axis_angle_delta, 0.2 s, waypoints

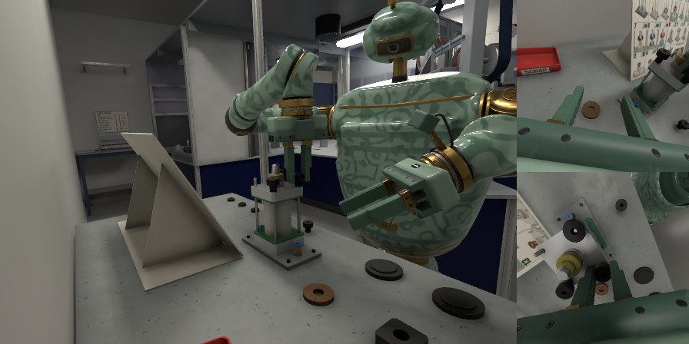R 472 -46 1012, 1 0 -100, -91 41 -1, 22. L 533 112 985, 60 -67 -44, -74 -67 0, 57. Base. Camera 893 317 1125, -64 -74 -18, -75 66 -5

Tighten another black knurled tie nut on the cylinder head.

right position: 0.0 -0.1 0.2; rotation: 0.06 0.01 -1.00 7.5; gripper: 3.1
left position: -0.1 -0.1 0.0; rotation: 0.50 -0.86 -0.13 0.1
base: 0.0 0.0 0.0
